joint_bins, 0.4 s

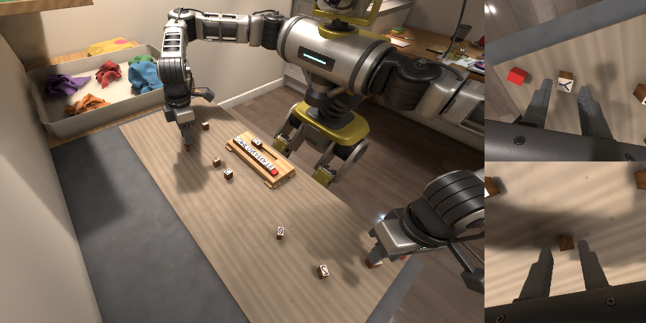R joints 94 42 -96 102 -88 86 -108, 445 -165 63, 0 0 -100, 20 98 0, 31. L joints 75 95 -77 122 90 -88 -93, 309 403 65, 0 0 -100, 86 -51 0, 32. Torso joints 323. Base. Camera 640 348 513, -43 -53 -73, -78 62 2

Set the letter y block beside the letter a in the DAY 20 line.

128 128 128 128 128 128 128 72 118 127 120 127 119 144 129 74 128 128 128 128
